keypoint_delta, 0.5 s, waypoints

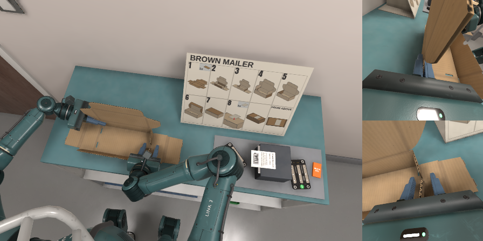R -115 913 261, 14 57 81, 98 0 -18, 38. L -306 902 363, 91 39 -16, -17 1 -98, 2. Base. Camera 938, 0 93 38, 100 0 0

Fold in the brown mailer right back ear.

R497495526539500493463500506 L501500500499501505498501496 B500500500
